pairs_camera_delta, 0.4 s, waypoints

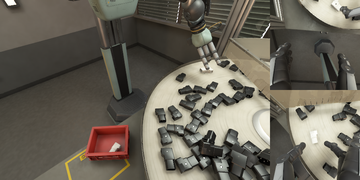R 360 -172 616, 53 63 56, -6 69 -72, 52, tips 0 -36 145, 23 101 130, 0 34 147, -23 98 133. L 351 -428 689, 8 73 68, -81 45 -38, 126, tips 0 76 145, 23 -74 147, 0 -74 147, -23 -74 147. Camera 657, -8 -73 -68

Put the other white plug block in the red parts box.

R: position x=+24 y=-2 z=+7 rotation rx=-0.1 ry=+0.2 rz=-0.2 grip=-1 thumb thumb_x=+0 thumb_y=+0 thumb_z=+0 index index_x=+0 index_y=+2 index_z=-1 middle middle_x=+0 middle_y=-1 middle_z=-1 ring ring_x=+0 ring_y=+5 ring_z=-4 | L: position x=-1 y=+0 z=+0
